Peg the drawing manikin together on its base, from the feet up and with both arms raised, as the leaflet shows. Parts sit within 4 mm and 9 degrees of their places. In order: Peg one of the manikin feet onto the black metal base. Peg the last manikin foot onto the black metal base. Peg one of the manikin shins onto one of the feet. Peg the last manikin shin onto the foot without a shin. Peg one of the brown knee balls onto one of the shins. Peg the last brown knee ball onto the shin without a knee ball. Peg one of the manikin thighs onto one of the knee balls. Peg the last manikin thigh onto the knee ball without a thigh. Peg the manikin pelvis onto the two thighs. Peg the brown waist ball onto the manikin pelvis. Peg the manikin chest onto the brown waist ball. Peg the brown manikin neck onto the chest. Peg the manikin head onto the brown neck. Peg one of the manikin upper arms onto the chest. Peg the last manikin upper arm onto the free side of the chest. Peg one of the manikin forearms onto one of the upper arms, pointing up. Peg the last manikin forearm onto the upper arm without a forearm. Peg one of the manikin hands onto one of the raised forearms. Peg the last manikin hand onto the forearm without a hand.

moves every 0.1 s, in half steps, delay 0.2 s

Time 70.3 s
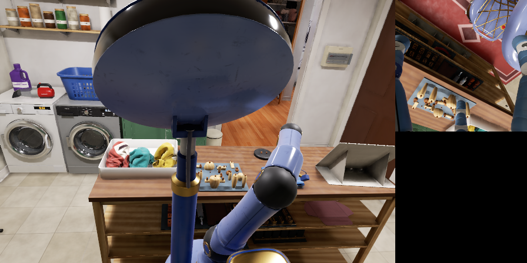C527 R588652430502600501401502483142t500418647i571541647m429541647e549591364

B508542496
B509547496
B510550496
B511552495
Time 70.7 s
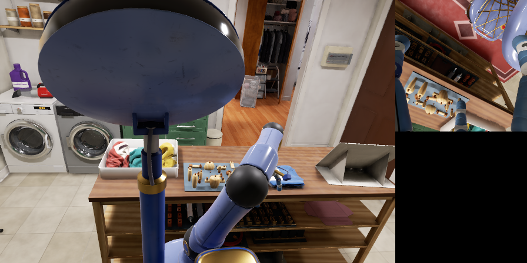C527 R571652430502600501401502484142t500418647i571541647m429541647e531591364

B511554495
B511556495
B512559494
B512560494
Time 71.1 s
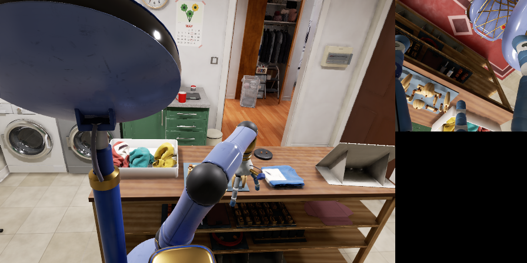C527 R548652430502600501401502486142t500418647i571541647m429541647e508591365

B512559495
B512560495
B512559495
B511558495
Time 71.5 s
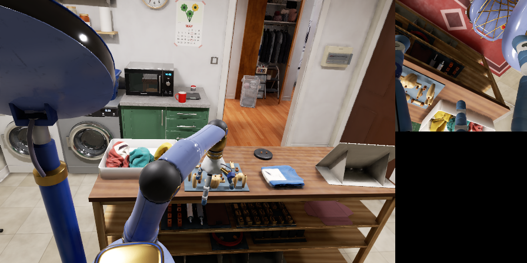C527 R522652430502600501401502487142t500418647i571541647m429541647e480591366

B511557495
B511554495
B511552495
B510550495
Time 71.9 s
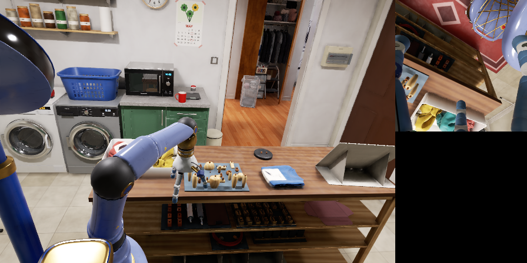C527 R496652431502600501401502489142t500418647i571541647m429541647e454591367

B509547496
B508543496
B508538496
B507535497
